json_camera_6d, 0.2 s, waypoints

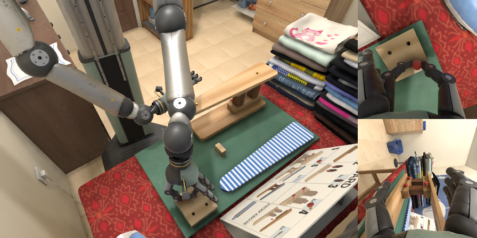R 61 -116 889, 82 -43 36, -2 -66 -75, 119, tips 0 -69 145, 23 67 147, 0 67 147, -23 67 147. L 16 239 674, 8 83 56, -100 9 1, 12, tips 0 15 144, 23 -93 137, 0 -15 146, -23 -90 139. Camera 730, -6 -64 -76
{"right": {"position": [0.061, -0.116, 0.889], "rotation": [-0.565, -0.610, 0.556, -0.020, -0.663, -0.748], "gripper": 0.119, "thumb": [0.000, -0.069, 0.145], "index": [0.023, 0.067, 0.147], "middle": [0.000, 0.067, 0.147], "ring": [-0.023, 0.067, 0.147]}, "left": {"position": [0.016, 0.239, 0.674], "rotation": [0.044, 0.556, -0.830, -0.996, 0.088, 0.006], "gripper": 0.012, "thumb": [0.000, 0.015, 0.144], "index": [0.023, -0.093, 0.137], "middle": [0.000, -0.015, 0.146], "ring": [-0.023, -0.090, 0.139]}}

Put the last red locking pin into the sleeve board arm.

{"right": {"position": [0.061, -0.116, 0.889], "rotation": [-0.565, -0.610, 0.556, -0.020, -0.664, -0.748], "gripper": 0.119, "thumb": [0.000, -0.069, 0.145], "index": [0.023, 0.067, 0.146], "middle": [0.000, 0.067, 0.146], "ring": [-0.023, 0.067, 0.146]}, "left": {"position": [0.016, 0.239, 0.674], "rotation": [0.044, 0.555, -0.830, -0.996, 0.088, 0.006], "gripper": 0.000, "thumb": [0.000, -0.006, 0.134], "index": [0.023, -0.086, 0.141], "middle": [0.000, 0.016, 0.130], "ring": [-0.023, -0.085, 0.142]}}
